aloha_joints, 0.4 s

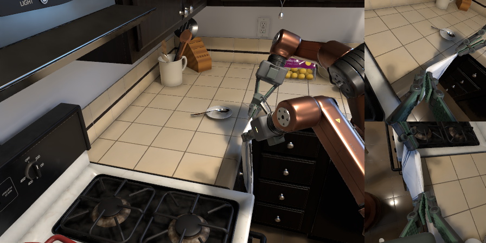R joints 155 22 83 128 61 98 11, 397 -510 175, 54 12 -83, 67 -67 33, 3. L joints 116 7 -44 78 91 -72 2, 507 -397 173, -7 -72 -69, -100 10 0, 2. Torso joints 194. Camera 1023 226 719, -36 -78 -52, -89 45 -5
[2.016, 0.130, -0.762, 1.367, 1.595, -1.262, 0.040, 0.01, 2.703, 0.386, 1.440, 2.238, 1.063, 1.716, 0.199, 0.02, 0.194]

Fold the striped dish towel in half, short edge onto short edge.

[1.945, 0.020, -0.907, 1.255, 1.404, -1.103, 0.133, 0.01, 2.507, 0.483, 1.666, 2.150, 1.241, 1.618, 0.247, 0.04, 0.195]
